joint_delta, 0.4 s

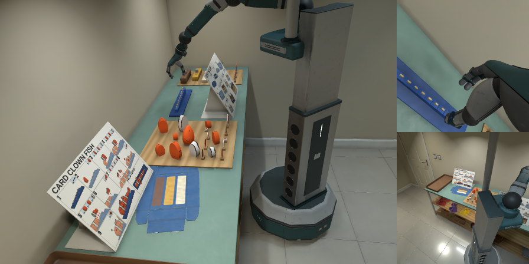R joints -44 72 59 21 -12, 558 494 1016, -3 -20 -98, 58 79 -18, 62, tips 15 9 125, 24 86 125, 6 85 125. Torso joints 893. Base. Camera -1047 1152 1637, 77 -36 -52, -48 -87 -9

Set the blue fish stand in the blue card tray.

R500491507501500499t500499500i500500500 T461 B500500500
